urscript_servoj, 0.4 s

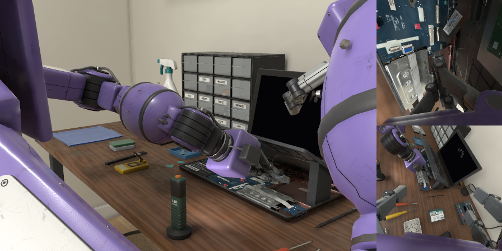R joints 42 68 37 117 -81 81 -38, 572 -287 1036, 57 63 -52, 82 -45 34, 128. L joints 103 47 -77 106 17 -73 14, 727 -48 794, 82 -14 -56, 58 20 79, 0. Torso joints 280. Camera 120 -563 1104, 57 79 -23, 81 -59 -1
servoj([0.7278, 1.1851, 0.6459, 2.0435, -1.4096, 1.4140, -0.6670]) # right
rq_move(0) # right
servoj([1.7970, 0.8177, -1.3476, 1.8585, 0.3052, -1.2687, 0.2460]) # left
rq_move(255) # left
set_torso([0.280])

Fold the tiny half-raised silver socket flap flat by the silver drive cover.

servoj([1.7830, 0.8236, -1.3508, 1.8574, 0.2914, -1.2579, 0.2498]) # left
